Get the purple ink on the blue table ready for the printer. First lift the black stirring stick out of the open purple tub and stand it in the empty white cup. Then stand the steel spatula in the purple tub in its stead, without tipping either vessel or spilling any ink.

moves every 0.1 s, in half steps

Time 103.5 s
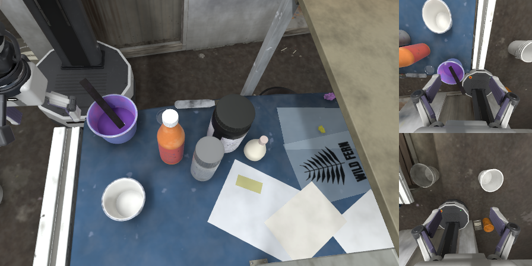C565 R312610292500600500401500489096e304541370 L436611305500600500401500489096e427542383

R499498503 L499498503500500500495
L496504517497494499500
L494514539496486498488
L491526565492478495500
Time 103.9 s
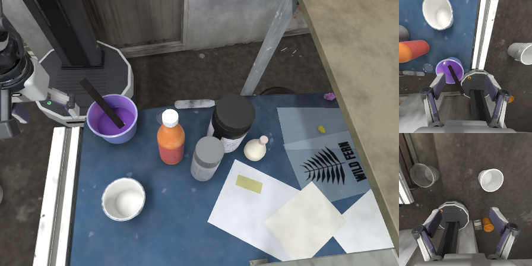C565 R312610292500600500401500489096e304542370 L435612308500600499401500485082e427538386

L490536585490470495491
L487542596490466495500
L487544603490462495491
L488544600488462493500
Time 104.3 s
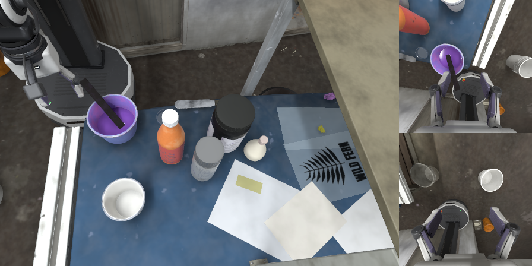C565 R312610292500600500401500489096e304542370 L433621327506599491408502461063e423527398

L488544600488462493492
L488546600488462493500
L488548600490462495495
L493554590490462495500
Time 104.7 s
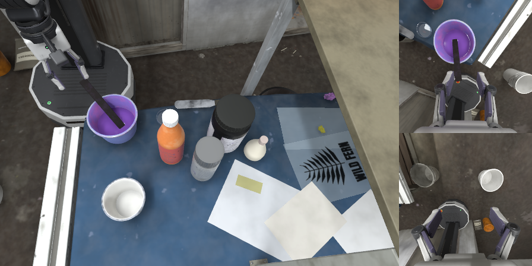C565 R312610292500600500401500489096e304542370 L431629343512598486419502442049e416520407

L498562572491466496500
L503564546493472497500
R501500502 L506558517496482498500
L507538500
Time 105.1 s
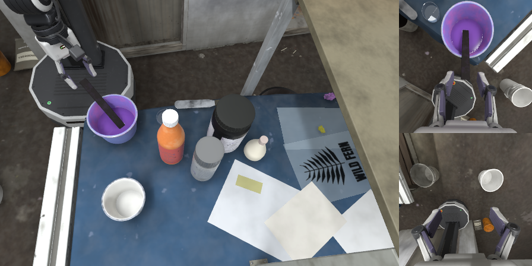C565 R312610292500600500401500489096e304542370 L432642353518597484432500427050e412522404

L504518500499496498500
hold
hold
hold
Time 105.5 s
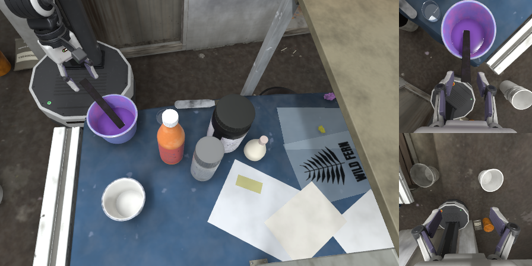C565 R312610292500600500401500489096e304542370 L432643353519597483432500426050e412523402

hold
L502502499
L506514498
L510528496
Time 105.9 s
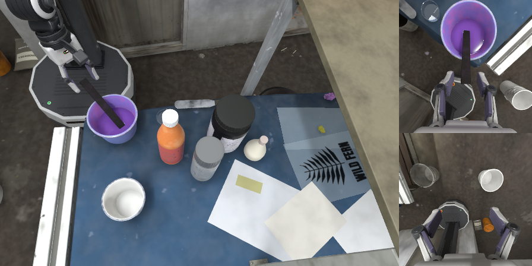C565 R312610292500600500401500489096e304542370 L433645352518597484432500426050e413524401

L512538492500498500500
L511536491
L508522495
L503508501497500499500
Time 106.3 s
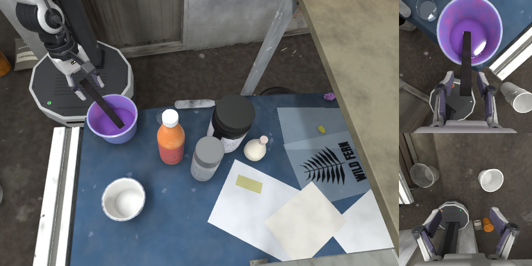C565 R312610292500600500401500489096e304542370 L434651350518597484433500426050e417528396

hold
L499498503499500498460
L500498500500500500460
L500500500500500500460
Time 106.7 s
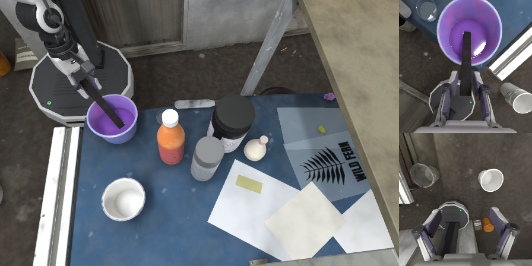C565 R312610292500600500401500489096e304542370 L434651351519597483433500426022e416528396

L501500502500500500468
hold
hold
hold
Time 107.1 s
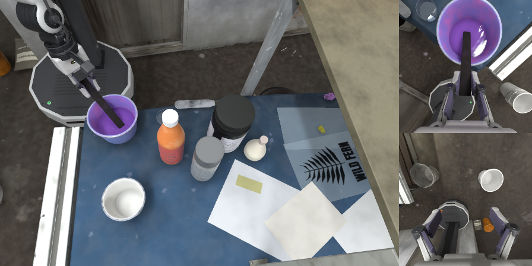C565 R312610292500600500401500489096e304542370 L434651351519597483433500426021e417528396

hold
hold
hold
L502498503
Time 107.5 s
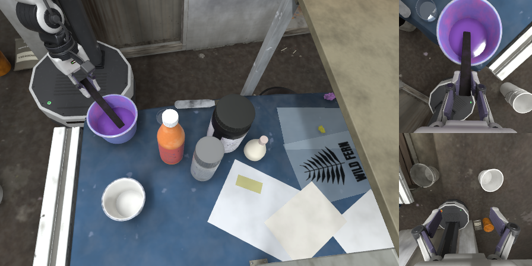C565 R312610292500600500401500489096e304542370 L434651351519597483433500426021e417528396

hold
hold
hold
L508484497506498506500
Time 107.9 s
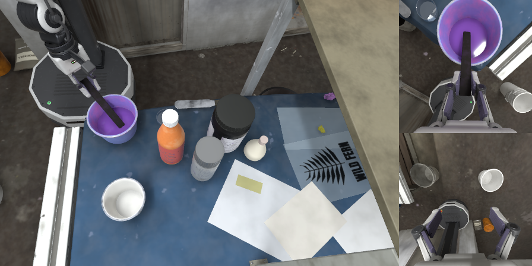C565 R312610292500600500401500489096e304542370 L434651351518597483433500426021e417528396

L514470489513498513500
L521454482519500523500
L525446477524500527500
L527438476528500532500
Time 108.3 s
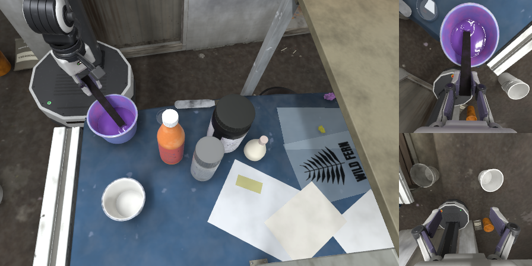C565 R312610292500600500401500489096e304542370 L438644348506600495433500426021e431526399

L527432476528500532500
L524422478527500531500
L520414480525500529500
L514404484524500527500
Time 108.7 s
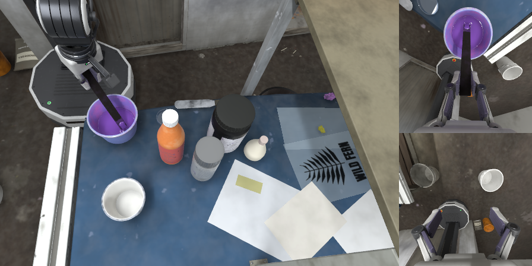C565 R312610292500600500401500489096e304542370 L443627343483597514433499426021e444529400

L508404490521500522500
L503418493518500517500
L501438497513500513500
L499466498
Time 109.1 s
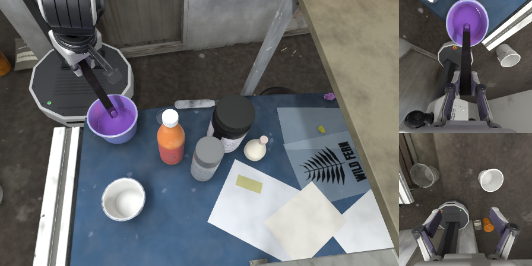C565 R312610292500600500401500489096e304542370 L444612341472593524433499426021e447530400

L500486500504500502500
L499498503
hold
hold
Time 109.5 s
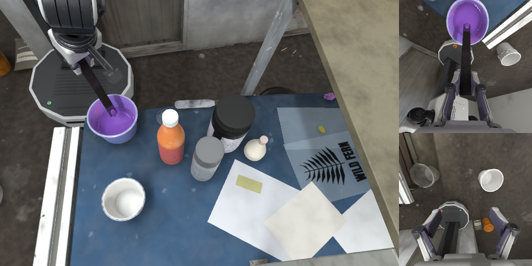C565 R313610292500600500401500489096e304542370 L444612341472592525433500426021e447531400

hold
hold
L497498502
hold
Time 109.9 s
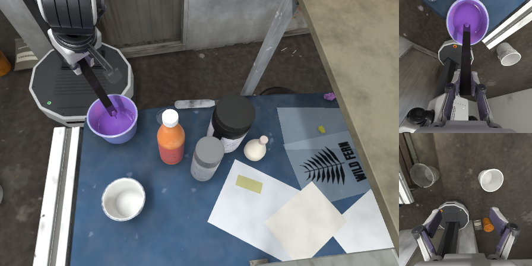C565 R313610292500600500401500489096e304542370 L444612341472593525433500426021e447530400

L497498502
hold
hold
hold
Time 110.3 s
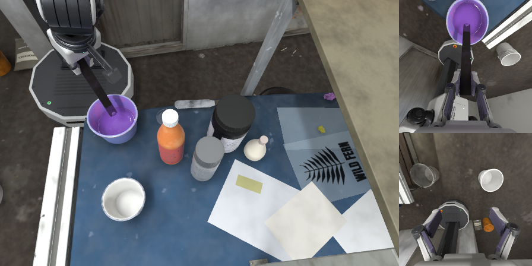C565 R312610292500600500401500489096e304542370 L444612341472593525433500426021e447530400

hold
hold
hold
hold
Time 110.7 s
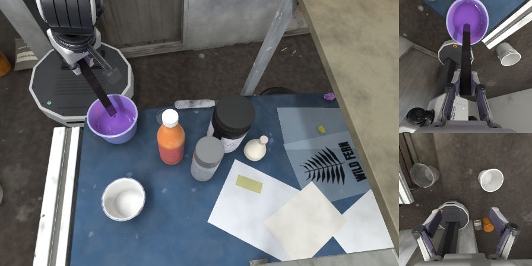C565 R312610292500600500401500489096e304542370 L444612341472593525433500426021e447530400

hold
hold
hold
hold
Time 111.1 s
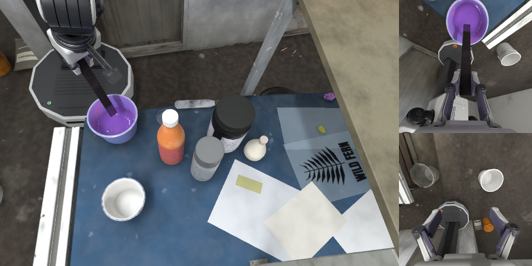C565 R312610292500600500401500489096e304542370 L444612341472593525433500426021e447530400

hold
hold
hold
hold
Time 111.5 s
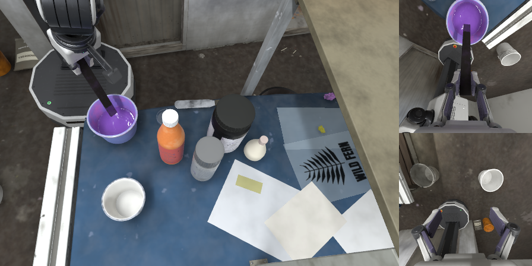C565 R312610292500600500401500489096e304542370 L444612341472593525433500426021e447530400

hold
hold
hold
hold
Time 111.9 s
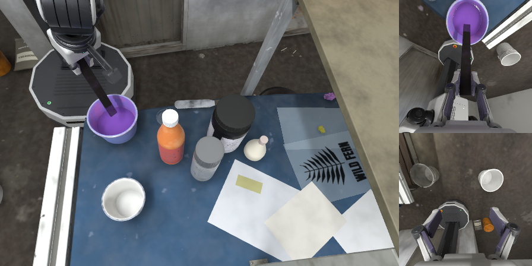C565 R312610292500600500401500489096e304542370 L444612341472593525433500426021e447530400

hold
L500484481495504496500
L502472454492508491500
L506476420485514484500
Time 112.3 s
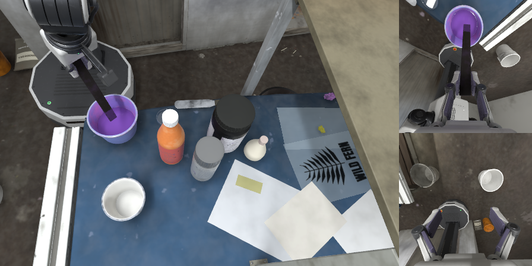C565 R313610292500600500401500489096e304542370 L444609335476594523431500428021e445531398

L514494399480518480500
L518512387474522478500
L521522384473522477500
L521534387473522479500
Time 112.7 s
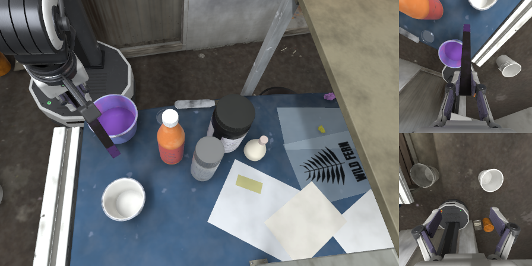C565 R312610292500600500401500489096e304542370 L448611314491599511421500438021e439540386

L523542391473520479500
L522562412479516485500
L519578436484510489500
L516588461
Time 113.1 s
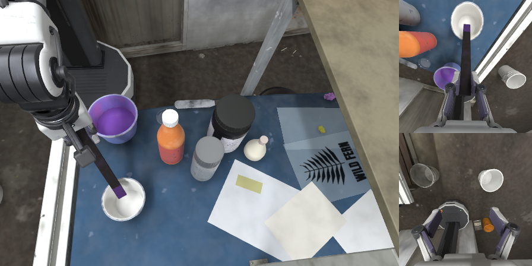C565 R312610292500600500401500489096e304541370 L451623298500600500416500446021e437555376

L513586475
L512580485497502499500
L511574488
L511558488
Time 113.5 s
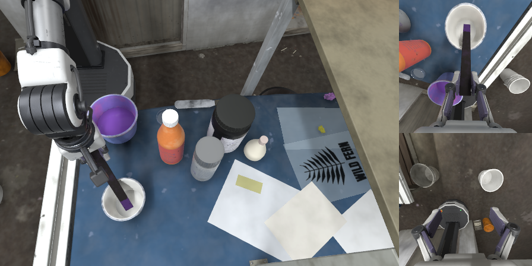C565 R312610292500600500401500489096e304541370 L454638294501600499415500447021e438565371

L511542491
L505522497
L501508502
hold
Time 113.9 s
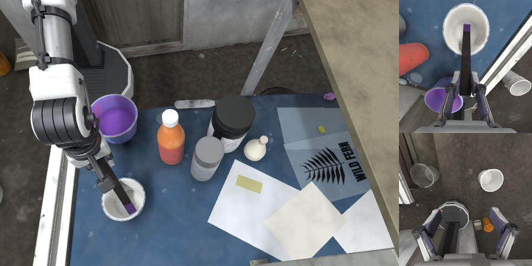C565 R313610292500600500401500489096e304541370 L455643293501600499415500447021e439570370

hold
hold
hold
hold
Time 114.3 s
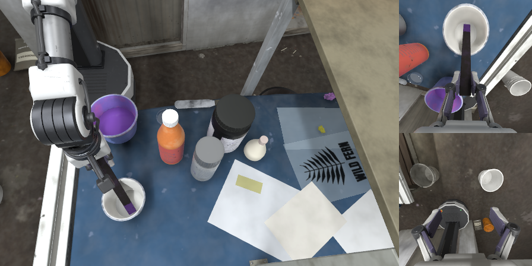C565 R312610292500600500401500489096e304541370 L455643293501600499415500447021e439571370

hold
hold
L499496503500500500529
hold
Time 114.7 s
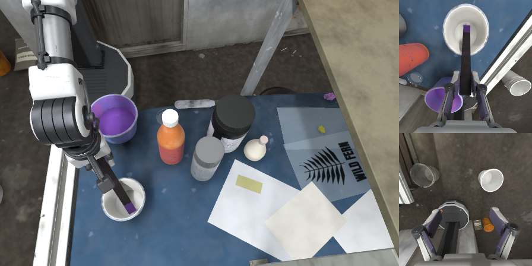C565 R312610292500600500401500489096e304541370 L455642292501600499415500447023e439571370

hold
L499500506
hold
L499480506
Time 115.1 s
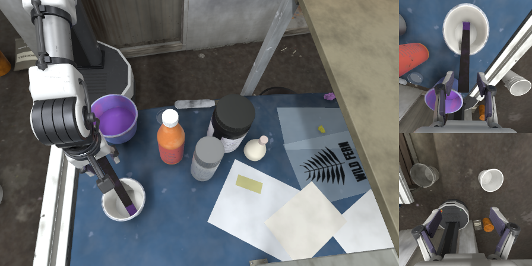C565 R312610292500600500401500489096e304541370 L455643293501600499415500447050e439571370

L498452504
L508432521500496500500
L522434553500490500500
L539454584500484500500
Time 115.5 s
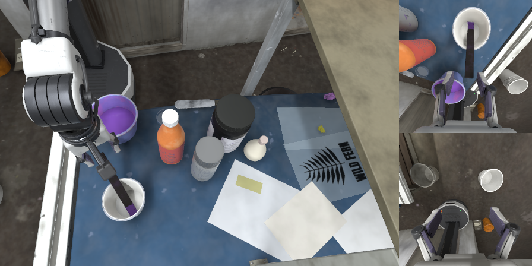C565 R312610292500600500401500489096e304541370 L458632298501600498418500443050e440562373

L549482604500482500500
L558504613501480502500
L560512616503478501500
L559512619503478501500
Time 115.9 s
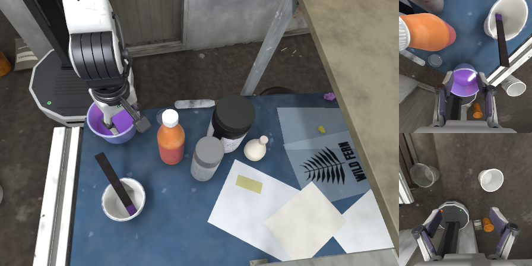C565 R312610292500600500401500489096e304542370 L468632319500600498426499433050e451544388

L554510622502478499500
L555510619502476499500
L562512612502476499500
L571518604503474501500
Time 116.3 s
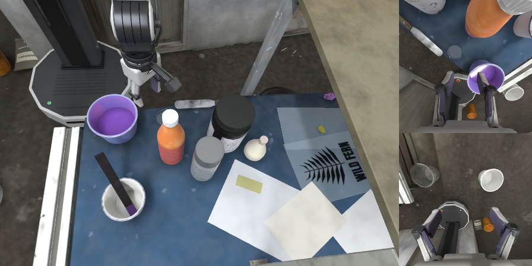C565 R312610292500600500401500489096e304542370 L480634340500600498437498423050e467537405

L576524596503472501500
L583532589503468498500
L592536581503464498500
L601542566503462498500
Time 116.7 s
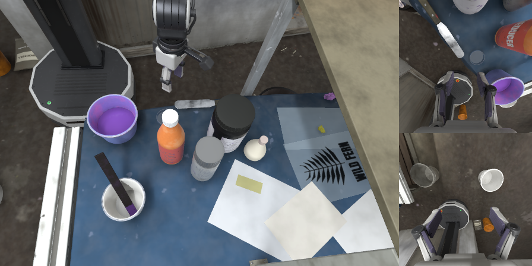C565 R313610292500600500401500489096e304542370 L496641356499600498455498411050e488544423

L609548549503460498500
L614550530503460498500
L614550515503458498500
L614554508503458498500
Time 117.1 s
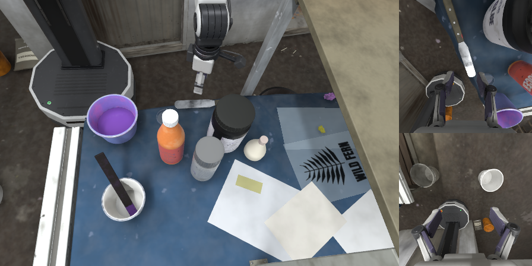C565 R313610292500600500401500489096e304542370 L517650361499600500479499402050e499557429

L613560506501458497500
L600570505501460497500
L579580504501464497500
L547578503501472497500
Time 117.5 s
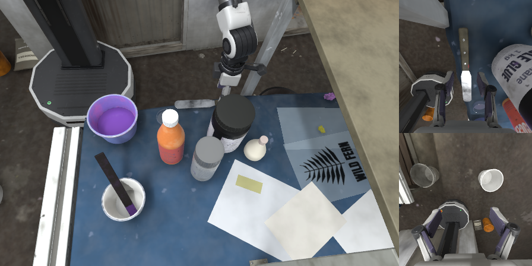C565 R313610292500600500401500489096e304542370 L534665361498600500504500400050e501568421

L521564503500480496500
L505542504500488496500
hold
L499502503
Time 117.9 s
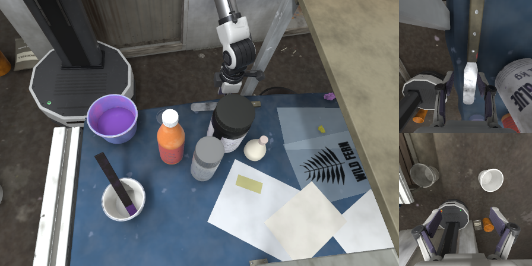C565 R313610292500600500401500489096e304542370 L536672361499600500511500401050e500573417

hold
hold
hold
L516484506500500493500
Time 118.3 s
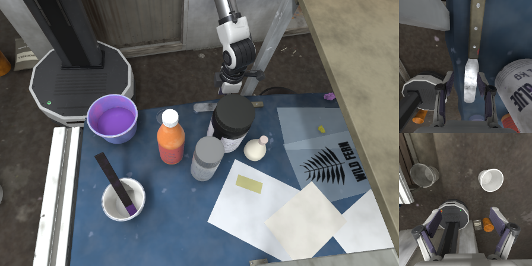C565 R313610292500600500401500489096e304542370 L536672361500600500511500401050e500573417

L533472510500500486500
L553476504503500482500
L558492494503500482500
L552508488503500486500
